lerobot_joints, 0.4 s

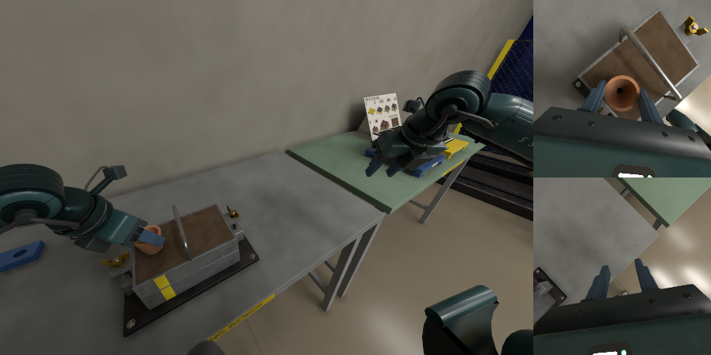R joints 119 88 -94 121 -96 94 49, 403 -414 241, 42 -12 -90, -29 -96 -1, 44. L joints 78 56 -70 125 -102 80 31, 437 155 150, 34 -27 -90, -60 -80 1, 54. Torso joints 378. Base. Camera 115 -25 476, 80 -24 -55, -28 -96 0
{"right_j1.pos": 119.1, "right_j2.pos": 87.7, "right_j3.pos": -94.0, "right_j4.pos": 121.1, "right_j5.pos": -95.5, "right_j6.pos": 93.6, "right_j7.pos": 48.5, "right_grip.pos": 40, "left_j1.pos": 78.4, "left_j2.pos": 56.0, "left_j3.pos": -69.7, "left_j4.pos": 124.9, "left_j5.pos": -102.0, "left_j6.pos": 79.5, "left_j7.pos": 31.0, "left_grip.pos": 49, "t1.pos": 378.0, "forward.pos": 0.0, "left.pos": 0.0, "turn_left.pos": 0.0}

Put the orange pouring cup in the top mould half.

{"right_j1.pos": 119.1, "right_j2.pos": 87.7, "right_j3.pos": -94.0, "right_j4.pos": 121.2, "right_j5.pos": -95.5, "right_j6.pos": 93.6, "right_j7.pos": 48.5, "right_grip.pos": 40, "left_j1.pos": 77.9, "left_j2.pos": 55.9, "left_j3.pos": -70.0, "left_j4.pos": 125.1, "left_j5.pos": -102.7, "left_j6.pos": 79.1, "left_j7.pos": 31.2, "left_grip.pos": 40, "t1.pos": 378.0, "forward.pos": 0.0, "left.pos": 0.0, "turn_left.pos": 0.0}
